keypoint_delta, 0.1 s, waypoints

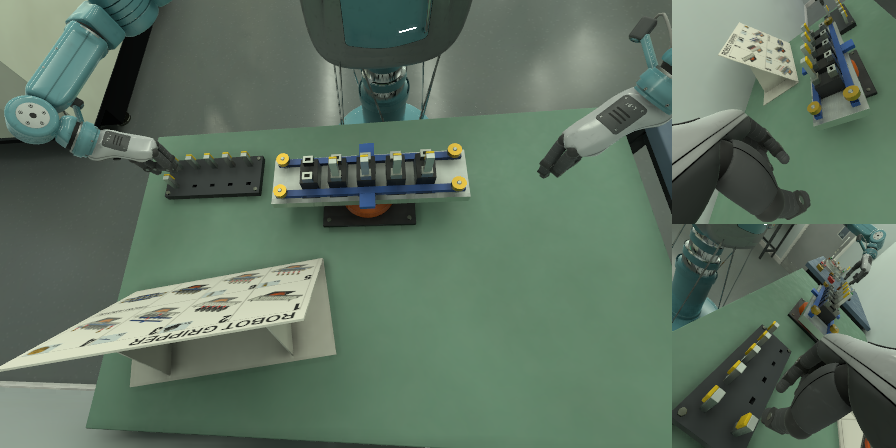R -454 577 373, 1 100 0, 100 -1 -2, 12, tips 15 28 124, 16 66 126, 6 43 74. L 298 505 283, 0 100 0, 88 0 48, 24, tips 16 -20 124, 15 -74 125, 6 -44 74. Base. Camera 678, -12 92 36, 99 13 0

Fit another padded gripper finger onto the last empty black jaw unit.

R482514502491499500500500500t500500500i500500500m500500500 L501500500502501502495500498t500500500i499500500m500500500 B500500500
